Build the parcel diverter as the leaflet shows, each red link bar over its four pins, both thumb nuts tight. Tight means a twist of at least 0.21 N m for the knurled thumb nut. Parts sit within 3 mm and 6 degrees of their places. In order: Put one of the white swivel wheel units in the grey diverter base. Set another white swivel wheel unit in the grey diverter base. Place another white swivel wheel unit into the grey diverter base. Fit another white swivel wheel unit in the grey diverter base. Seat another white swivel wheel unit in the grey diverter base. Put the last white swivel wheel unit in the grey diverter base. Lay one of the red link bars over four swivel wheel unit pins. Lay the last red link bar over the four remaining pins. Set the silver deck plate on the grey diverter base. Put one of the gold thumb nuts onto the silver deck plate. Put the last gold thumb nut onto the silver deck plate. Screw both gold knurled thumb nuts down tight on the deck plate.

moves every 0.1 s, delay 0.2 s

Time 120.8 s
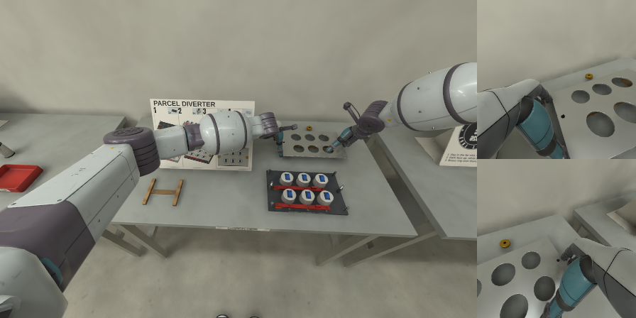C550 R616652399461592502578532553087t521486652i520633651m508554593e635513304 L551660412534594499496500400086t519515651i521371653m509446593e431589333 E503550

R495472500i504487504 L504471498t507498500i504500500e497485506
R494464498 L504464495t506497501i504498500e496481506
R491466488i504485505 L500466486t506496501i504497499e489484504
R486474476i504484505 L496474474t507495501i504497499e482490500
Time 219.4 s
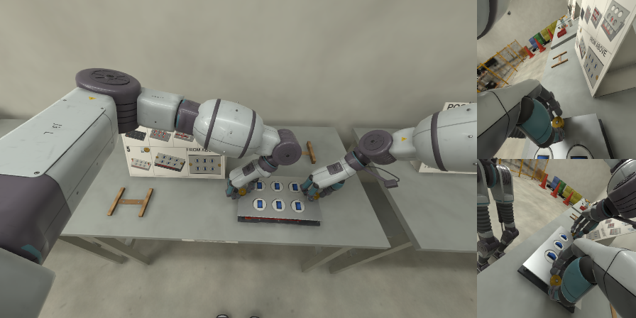C550 R573647333500600500401500487024t521535653i535579655m509580654e655516281 L504648337499600500593501537025t519467653i534421654m508421654e429557342 E503550

R498500501500442499500m500505500 L498501501500441499500
R497500501499442499500t500499500m500502500 L499500501500441499500e458513486
R498500500499442499500 L499500500500441499500t501501500m500499500
R498500500500442498500e456491540 L500499500500441498500m501499500e448509479
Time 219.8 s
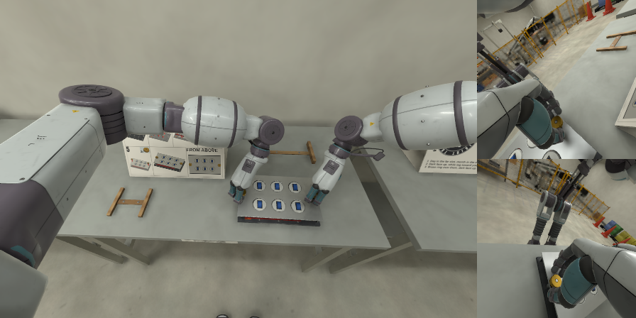C550 R573647333498600501439500421034t521531653i534585655m509585654e644519296 L504649337499600501539500592031t520468653i534416654m508417654e418564338 E503550

R499500500500442498500 L499500500500441498500
R498499500500442498500e468498526 L499499500500441498500i500499500e443505472
R498500499500443498500e478503518 L499499499500442498500i500499501m500499501
R499500499501447498500e488508511 L500499500500446498500
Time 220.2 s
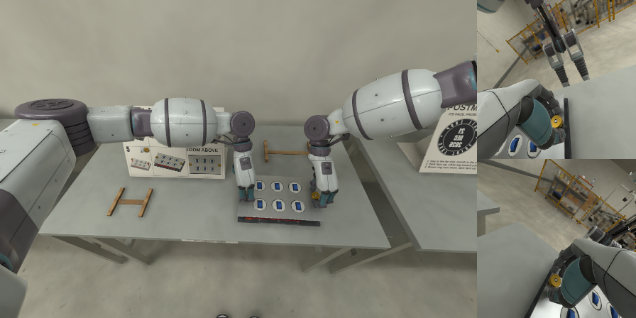C550 R573647333498600500517500401033t521531653i534585655m509585654e628515312 L503649338498600501459498591032t521468653i534416654m509416654e399567331 E503550

R500499500501450499500e487501509 L501499500500450497500
R500501499501455499500e494503505 L501500499501454497500
R500500500501460499500e500505501 L500499499501459498500
R500500500501463499500 L500499499500462498500e476512477
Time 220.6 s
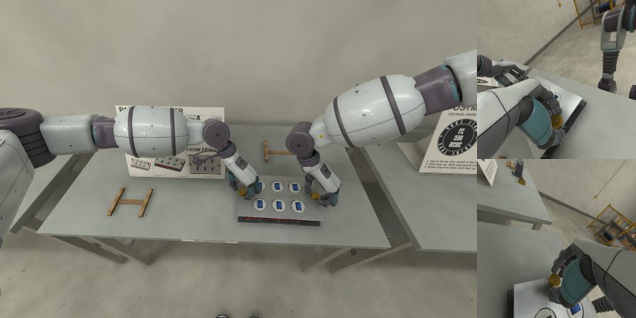C550 R572647333499600499579501438033t521531653i534585655m509585654e622517317 L503649338498600500408498540033t521468653i534415655m509415655e381566320 E503550

R500500500501463499500e502499498 L501499499500463498500e478535470
R499500500501463499500e510505494 L501500499501463498500e483545468
R499500499501463500500 L500499500502463498500
R500500499501462500500e508493492 L501499500502461499500
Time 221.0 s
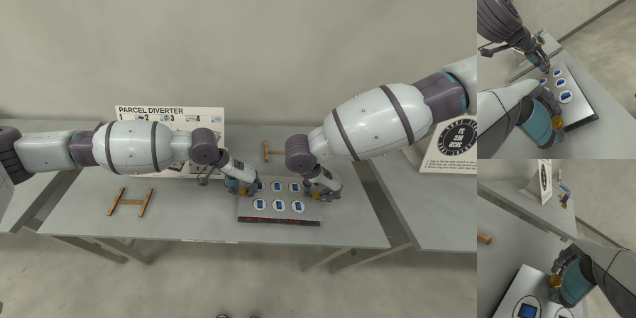C550 R572647333500600499599500487033t521531653i534585655m509585654e623517316 L503649337498600499401498488033t521468653i534415655m509415655e371571311 E503550

R501499500501459500500 L502499500501458499500
R500501500501457500500 L502499500501456499500
R500500500501452501500 L502499500502452499500
R501500499501447501500t500501500i500499500 L502499500502447500500i500502500m500501500
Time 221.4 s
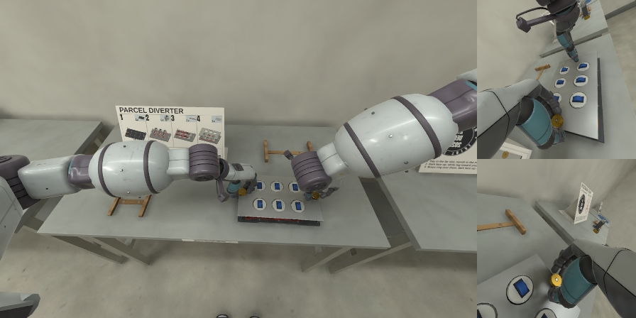C550 R572648333500600499591500541033t521531653i534585655m509585654e626516313 L503649337499600498422498437033t521468653i534415655m509415655e369585303 E503550

R502499498501451501500t500504500i500495500m500497500e534489465 L502499500502451500500t500497501i500505500m500504500e540543504
R502499498501463501500t500508500i500492500m500493500e538502462 L502498500502462500500t500494501i500506500m500508500
R501500498501477501500t500505500m500491500 L502499500502477501500t500490500i500506500m500506500
Rt500504500m500495500 L501499500501489501500t500494500i500501500m500506500
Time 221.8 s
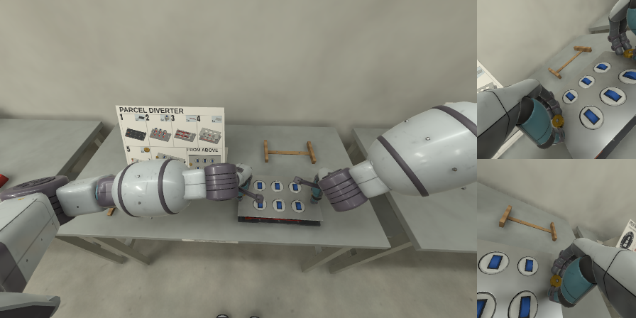C550 R572648333500600499545500589028t521534653i534582655m509583654e634509304 L503649337500600499479499402028t521467653i534419655m509418655e381603302 E503550

Rt500507498i499495498m499498499 Lt501492498i499506498m500504498
Rt501520493i498488496m499493496 Lt503480493i498512496m499510495
Rt503532488i497483494m499486493 Lt504470488i498516494m499514493
R499499500500506500500t504534487i497481494m499484493 L501499501501506500500t504472490i498515495m499512495
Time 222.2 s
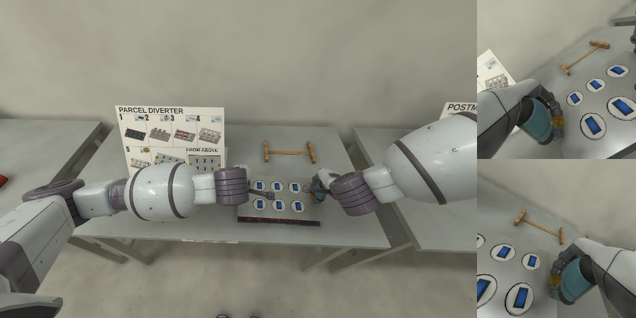C550 R573647333500600500532500595021t521537653i534579655m509579654e641509297 L504649337500600499493499400021t521463654i534421655m509423655e387608302 E503550

R499499500500516500500t503526491i498484495m499488495 L500499501501516500500t504470489i497516495m499513495
R498499501500531500500t503522493i498487496m500490496 L500499501500532499500t505467487i497517494m499514493e469472497
R498499501500545500500t504524492i498486496m500489496 L500499500499546499500
R498500500499551500500t504528490i497485495m500487495 L499499500499551499500t505468488m500513494e460453497
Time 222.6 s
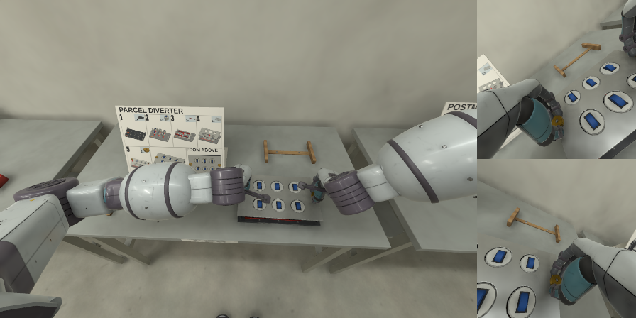C550 R572647333499600500546500589019t520539653i534578655m508578654e639511299 L504649337499600500478500402019t521462653i534422655m508424654e384606302 E503550

R498499500499549499500t505531488i497483494m499485494 L499499500499549498500
R498499500499545499500t506532488m499484493 L500499500499545498500
R499500499499541499500t506531488m499485493e489517513 L500499500499541498500t504470489i497516495m500513495
R499499499499538500500 L500499500499538499500t504471489m500512495
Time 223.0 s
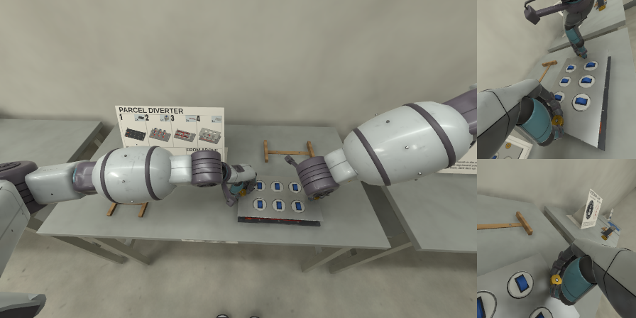C550 R572648333499600500592500539019t520539653i534578655m509579654e632519309 L503649337498600501421499439018t521462653i535422654m508424654e371589302 E503550

R499499499499536500500t505529489 L500499500498536499500t505472490i497515495
R499499499500536500500e499512503 L500499499498536499500e509470521
R499499499500536500500 L499499500498536499500t504473491
R499499499499536501500 L500498500499535500500
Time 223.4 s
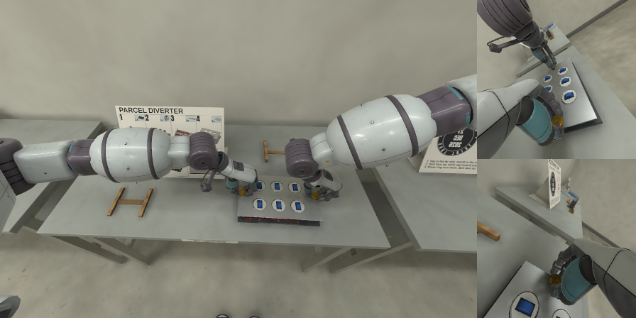C550 R572648333500600500599500486019t521539653i534578655m509578654e628525313 L503649337499600501401499489019t521462653i535422655m509423654e369576308 E503550

R499499499499538501500e498497502 L500499499499538500500e522495521
R499499499499542500500 L500499499499542500500e529495525
R499499499499546500500m499487495 L499499500499546501500t505474491i497514495m499511495
R500500499500551501500e512498489 L500499500500551501500e544500528
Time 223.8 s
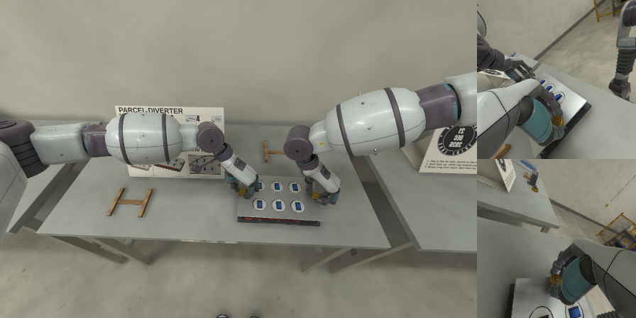C550 R572647333500600501578500437018t522539653i534578655m509578653e628527313 L503649337500600501409500541019t520462653i534422655m509423654e376570316 E503550

R500499498500555501500e513491487 L500499499500555501500t505474491i497515495m500512495
R500499498500557501500e517489482 L499499499500556501500t505472490i497516495m500513495
R500499498500557501500e521489478 L499499499500557502500t505470489i497517494m500513494
R500499498500557501500e526490472 L499499499501557502500
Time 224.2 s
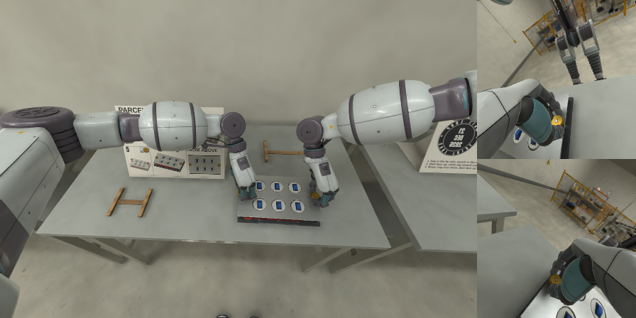C550 R572648333501600500515500401018t522538653i534578655m508577653e632526310 L504649337501600500460500592019t521462653i534422655m509423654e392570326 E503550

R500499498500557502500e527487469 L499499499501557502500
R500499498500558502500 L499499500501557502500
R500499498501558501500t502521493i498489496m500492497 L499499500501557502500t503478493i498512496m500510496e541483514
R500499498501557501500t501506498i499497499m500498499 L499499499501557501500t501494498i500503499m500503499
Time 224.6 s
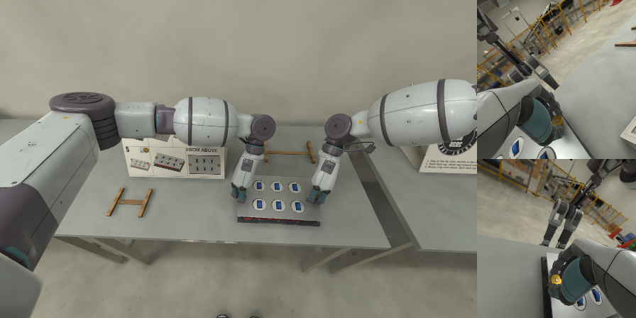C550 R572647333501600500438500421018t522538653i534577655m508577653e641521300 L504649337501600500540500592019t521462653i533422654m509423654e413567336 E503550

R500499498501554501500t501500500i500501500m500500499 L499499500501554501500t500501500i500499500m500499500e528475509
R500499498501543501500t501500500m500500499 L498499500501543501500e521472508
R500499499501528501500t501500500i500501500m500500499 L498499500501528501500i500499500m500499500
R500500500501504501500t501500500i500501500m500500499 L499500500501504501500t500499500i500499500m500499500
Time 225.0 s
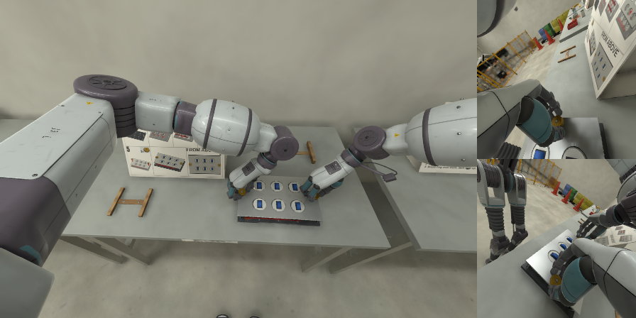C550 R572648334501600499401501488022t521536653i534578655m508579654e653518284 L504649338500600499593500537023t521465653i534421655m509422654e426560341 E503550

R499500500501482501500t501498500i500504500m500502500 L500501500500482500500t499501499i500496500m500497500
R499501501500462500500t501495500i500506500m500505501 L500501501500462500500t499503499i500495500m500494500e487515496
R499501501500450500500t500495500m501506501 L499500501500449500500i500497500
R498500502500443500500t500497500m501504501e470506545 L499500502500443499500t501502500e470516491
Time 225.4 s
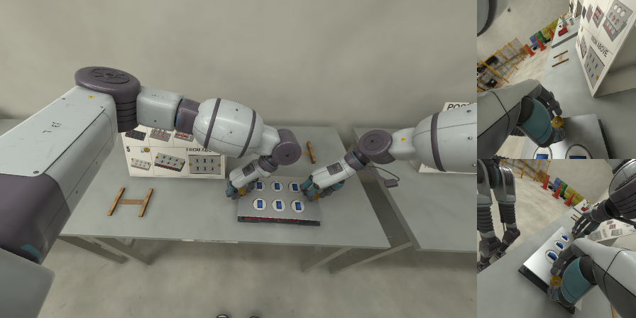C550 R572648333500600500401500486026t522534653i534581655m508581653e655518281 L504649337500600500592500539028t521467653i533418655m509419654e429556342 E503550

R498500502500442500500t499500500m501500500 L498501501499442499500
R498499501499442499500m500499500 L499499500499442499500e457513486
R498500500499442498500 L499499499500442499500
R498500500500442498500e456491541 L499499500500441498500e446510478
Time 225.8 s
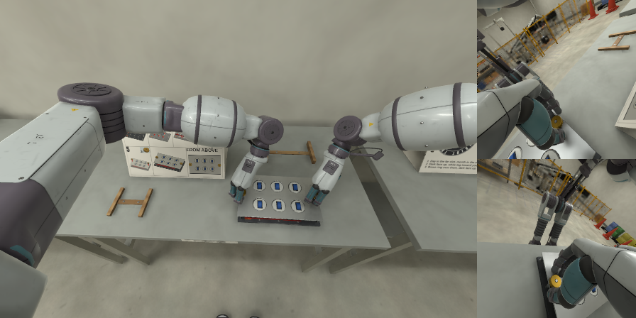C550 R573648333498600501441500419034t522531653i534585655m509585654e645521296 L504649337499600501537500593033t521469653i533416655m509415654e418563338 E503550

R498499501500442498500 L499500500500441498500
R498499500500442498500e464492527 L499499500500442498500e443504472
R499500500500443498500e476499519 L499500499500443498500
R500500499501447499500e487505511 L500499499500447497500
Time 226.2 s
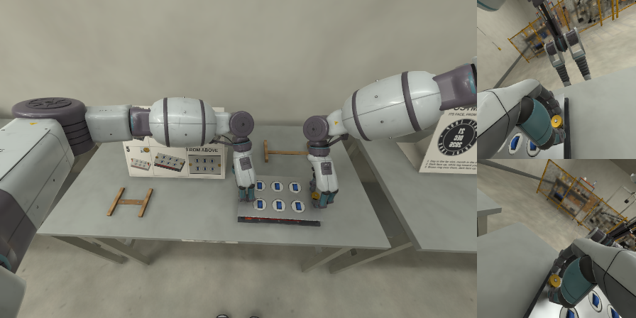C550 R572647333498600500519500402033t521531653i534585655m509585654e629517311 L504649337498600501457498590033t521469653i533416655m509415654e399567331 E503550

R500500500501451499500e493506506 L501499499500451497500i500499500
R500500500501456499500 L501499499500455497500
R500500501501460499500e492495504 L500499500501460498500
R499500500501463499500e503504499 L500500498501463498500e476514478
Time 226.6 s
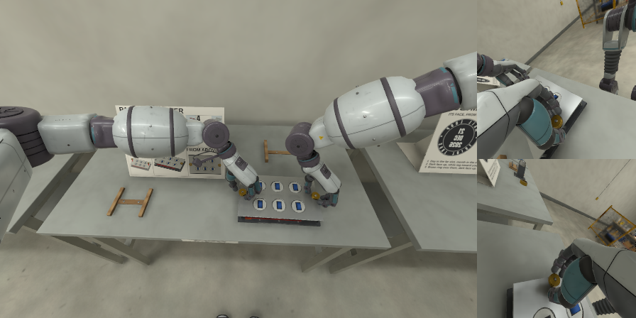C550 R572648333499600499580501440033t521531653i534585655m509585654e623518317 L503649338498600500408498539033t521469653i533416654m509415654e380566321 E503550

R499500500501464499500e507505497 L501499499501464498500e479535472
R500500499501464499500 L501500498500464498500e483546469
R500499500501464500500e506494494 L500499500501463499500
R500500499501463500500e516502488 L500500500501462499500
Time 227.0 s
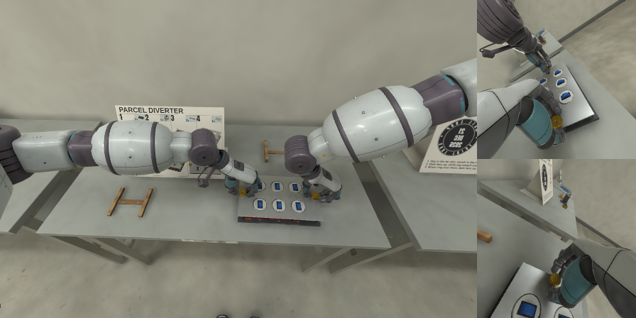C550 R572647333499600499599500488033t521531653i534585655m509584654e623519316 L503649337499600499401498487033t521469653i533415654m509415654e371570311 E503550

R501501499501460500500e519500485 L501499500502460499500
R501501499501457500500 L502499500502457499500
R501500500501452501500 L502499500501452500500
R501499500501447501500i499499500 L501500500501447500500
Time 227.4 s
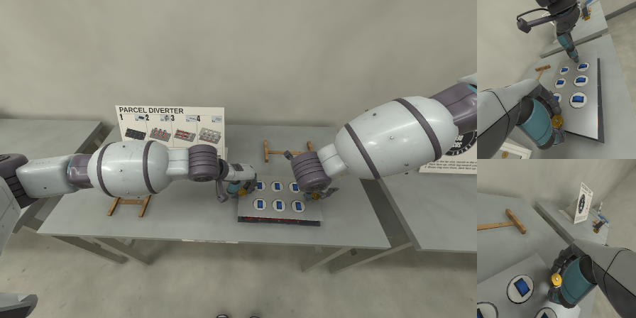C550 R572648333500600499591500541033t521531653i534585655m509584654e628518313 L503649337499600499422499437034t521469653i533415654m509415654e369584303 E503550

R501499499501451501500t500504500i500496500m500497500e534489464 L501500500502451500500t500497500i500503500m500503500e541544504
R501499498501462500500t500507500i500492500m500493500e537501462 L502499499502462501500t500493500i500507500m500507500
R502500498501477501500t500510500i500495500m500490500 L502499500501477502500t500490500i500510500m500510500
R501499500501490501500t500504500i500499500m500501500 L501500501501490502500t500497500i500501500m500501500
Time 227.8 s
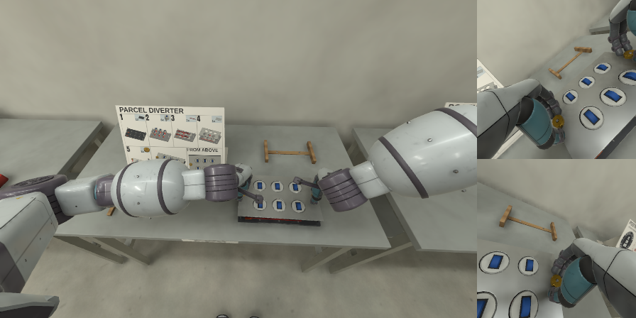C550 R572648333501600499545500589029t521533653i534582655m509583654e637511303 L504649337501600499479500402030t521468653i534417655m509417654e380602302 E503550

R499500500t500500499i499497499m500499499 L500501500t502487496i499504498m500504497
Rt501514496i498490498m500493497 Lt504474490i498510495m499510494
Rt502526491i498484495m499486495 Lt504468487i498515494m499513493
R500500500500506501500t504534487i497481494m499483493 L500500501500506500500t504470488i498515495m499512494
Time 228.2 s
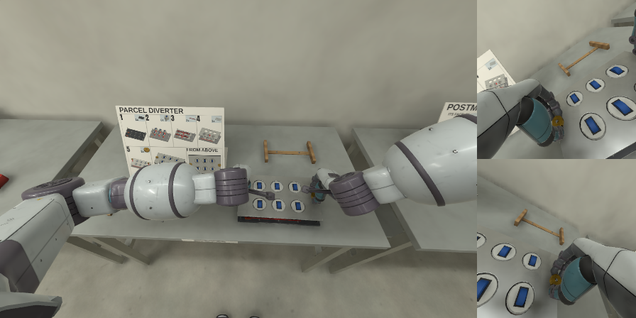C550 R573648333500600500532500595023t522537653i534580655m509580655e643511296 L504649337500600500493500400021t521462653i534421654m509422654e387607303 E503550

R499500500500516501500i497482493 L500500501500516500500t504469488i498516495m500514495
R499500501500531500500i497481493m499483493 L499500501500531499500
R498500501500546500500 L499500501500546499500e459460496
R498500500499551500500t504534487i497482494 L499500501499551499500
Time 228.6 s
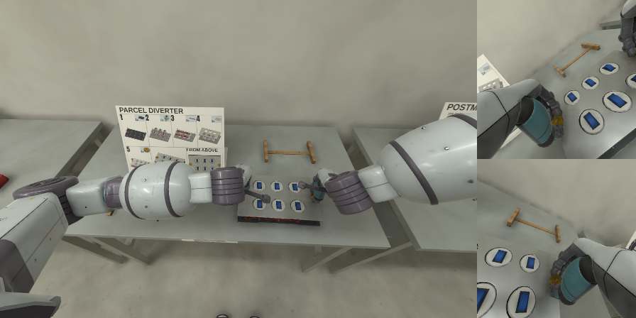C550 R572648333499600500546500589019t521539653i534578655m508578654e642513298 L504649337499600500478500402019t521461652i534421654m508422653e384605303 E503550

R499500500499549500500 L500500501499549499500
R499500500499545499500t504531488i497483494m500484493 L500500500499545498500e481458506
R499500499499541499500 L500500499499541498500
R499500499499537500500t503529489i497484494m500485494e492515509 L500500499498538499500
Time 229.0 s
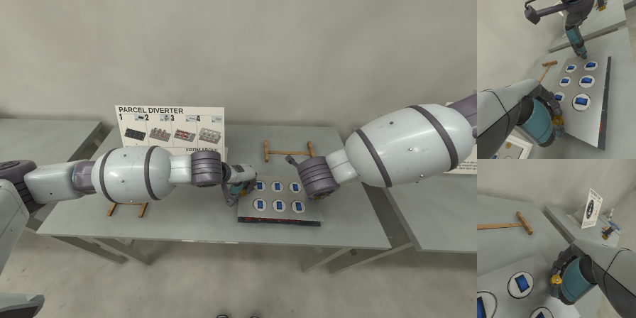C550 R572647333499600501592501539018t521539653i534578655m508578654e634521307 L504649337498600501421499439018t524461652i534421654m509424653e371588302 E503550

R499500499499536500500t503528490i497484495m500486494 L501500499498537499500t498469488i497517494m500511495
R499500499499536500500t503527490 L501500499499536499500e510473520
R499500499499536500500e491497507 L501500498499536500500t495470488i497518494m500509496
R499500499500535500500 L501499497499536500500
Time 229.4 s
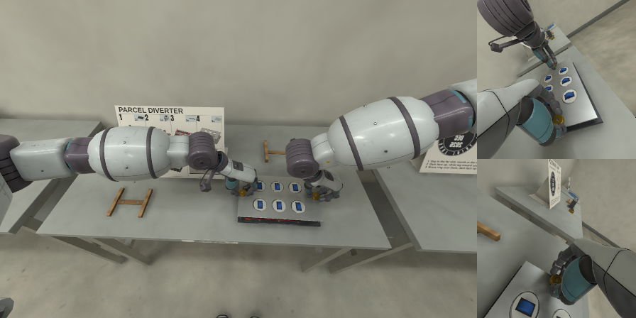C550 R572647333500600500599500486018t521539653i535578655m508578654e630527312 L503649337499600501401499488017t528460652i534420654m508426652e369574308 E503550

R500499499500500500500t503526491e500500500 L500499499500500500500
Lt493471488i497521493m501506497e493503494
L499499498
Rm500488495
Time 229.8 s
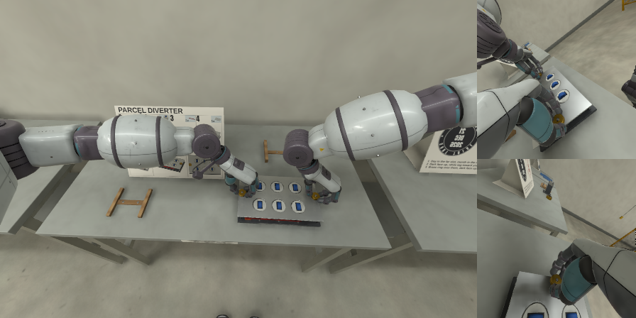C550 R572647333500600500594500465018t522539653i535578655m508578654e628527313 L503649337500600501400499510016t527460652i535419654m508427652e373568313 E503550

hold
Lt497473490i496519494
Lt497487496i498509498m500504499
Rt500526490i496484494 Lt500501500i500501500m499500500
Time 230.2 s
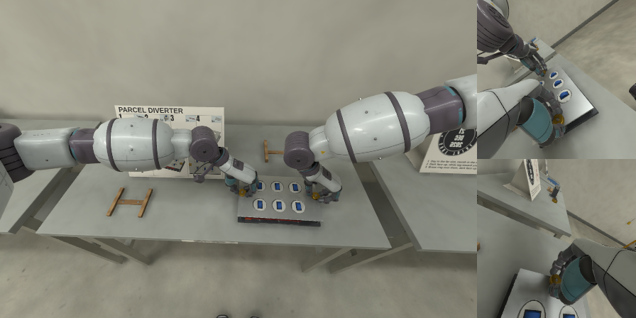C550 R572647333500600500594500467018t523539653i535578655m508578654e629527313 L503649338500600501400500506017t525460652i535419654m508426652e371569312 E503550

Li501500500m500499500
Li500499500
Lt499500500m501498500
Rt501529489i497483494m500487494 Lt499501500i499499500m500498500
Rt501530489i497482494 Lt499505499i500496499m500493500
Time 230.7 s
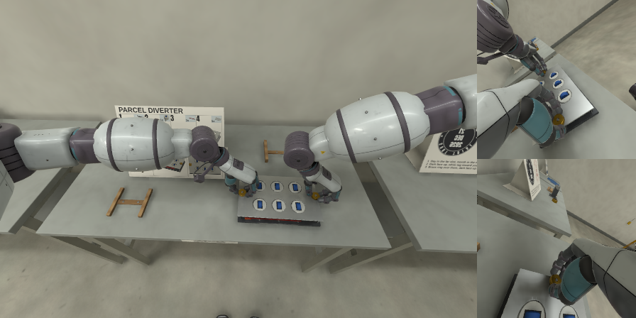C550 R572647333500600500594500467019t522539653i534578655m508577654e629527313 L503648338500600502400500506021t525462652i535417655m508425653e371569312 E503550

Lt497507500i499495499m501491501
Lt497505501i499497500m502490502
Rt500530489 Li499500500m501496501
L501500499i499502501m500500501
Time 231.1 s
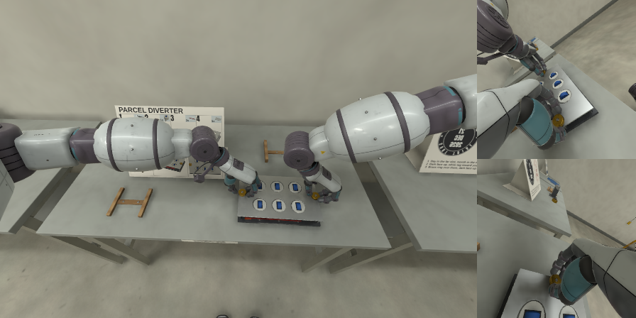C550 R572647333500600500594500467018t523539653i534578655m509578654e629527313 L503648338500600502400499507032t523468652i535413654m508417653e372569312 E503550

L502500497499500500500i500499500m500499500
L502500497t499496500i500502500m500503500
Rt500529489m500487495 L501500498499500500500t499493500i500506500m500506500
Lt500490500i500509500m500509500
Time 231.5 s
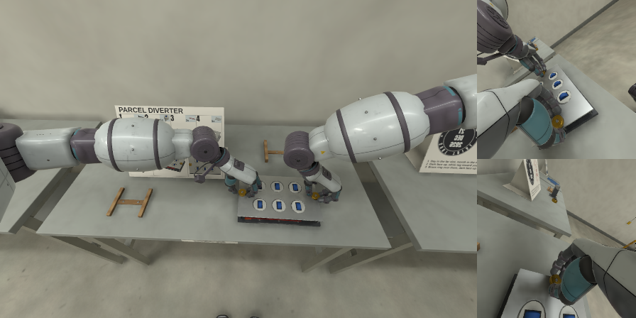C550 R572647333500600500594500467018t522539653i534578655m509578654e629527313 L504649337500600501400499507035t522469653i534413655m509414654e372570312 E503550

Lt500501500i500510500m500505500
Li500505500m500505500
L500500500t500497499i500500499m500501499
Rt500528490i497483494 Lt502481496i499505498m500506498
